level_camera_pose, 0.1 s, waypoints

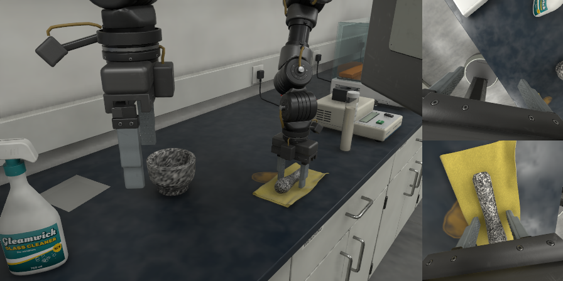R 213 473 831, 0 100 0, 75 0 -66, 54. L -90 187 396, 0 100 0, -4 0 100, 110. Camera 1293, -1 39 92, 100 1 0
R553618458500600500575500434054 L478547349500600500496500600110

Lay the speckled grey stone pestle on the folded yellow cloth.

R553618458500600500575500434055
